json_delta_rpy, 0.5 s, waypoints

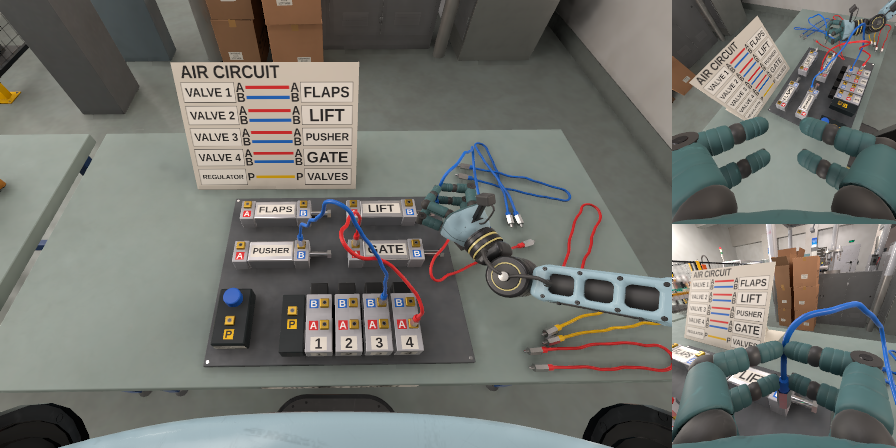R 528 -198 978, 90 41 -10, 41 -91 -5, 0, tips 19 -8 110, 19 8 108, -19 11 109, -19 -11 109. L 382 381 1241, 45 -60 -66, -86 -50 -13, 26, tips 19 21 109, 19 -21 109, -19 -21 109, -19 21 109. Base. Head 0 57. Camera 122 0 1479, 54 0 -84, 0 -100 0

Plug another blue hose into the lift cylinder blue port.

{"right": {"position": {"x": 60.2, "y": 31.5, "z": -24.5}, "rotation": {"roll": -1.4, "pitch": -3.9, "yaw": -1.6}, "thumb": {"thumb_x": 0.0, "thumb_y": 10.4, "thumb_z": -8.4}, "index": {"index_x": 0.0, "index_y": -14.0, "index_z": -11.3}, "middle": {"middle_x": 0.0, "middle_y": -14.4, "middle_z": -10.9}, "ring": {"ring_x": 0.0, "ring_y": 14.0, "ring_z": -10.8}}, "left": {"position": {"x": -0.1, "y": 0.6, "z": -0.1}, "rotation": {"roll": -0.1, "pitch": -0.1, "yaw": 0.0}, "thumb": {"thumb_x": 0.0, "thumb_y": -0.1, "thumb_z": -0.1}, "index": {"index_x": 0.0, "index_y": -0.6, "index_z": 0.0}, "middle": {"middle_x": 0.0, "middle_y": -0.3, "middle_z": -0.2}, "ring": {"ring_x": 0.0, "ring_y": 0.4, "ring_z": -0.1}}, "head": {"pan": -0.1, "tilt": -0.1}}
